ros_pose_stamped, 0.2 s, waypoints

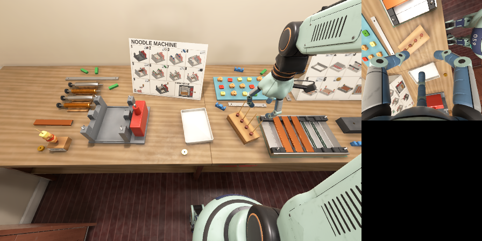R 382 -96 255, 0 -10 -99, -66 75 -8, 58, tips 0 -37 147, 32 19 147, -32 19 147. Base. Head 0 57. Camera 37 210 696, 54 0 -84, 0 -100 0
pose: {position: {x: 0.3824, y: -0.0960, z: 0.2553}, orientation: {x: 0.352, y: -0.935, z: 0.047, w: 0.019}}
gripper: {position: 0.0584}
thumb: {thumb_x: 0.0000, thumb_y: -0.0373, thumb_z: 0.1466}
index: {index_x: 0.0324, index_y: 0.0185, index_z: 0.1466}
middle: {middle_x: -0.0320, middle_y: 0.0186, middle_z: 0.1467}
base: {forward: 0.0000, left: 0.0000, turn_left: 0.000}
head: {pan: 0.001, tilt: 1.002}

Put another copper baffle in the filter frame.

pose: {position: {x: 0.3813, y: -0.0367, z: 0.2593}, orientation: {x: 0.409, y: -0.912, z: 0.033, w: 0.020}}
index: {index_x: 0.0325, index_y: 0.0185, index_z: 0.1466}
middle: {middle_x: -0.0321, middle_y: 0.0187, middle_z: 0.1466}
base: {forward: 0.0000, left: 0.0001, turn_left: 0.000}
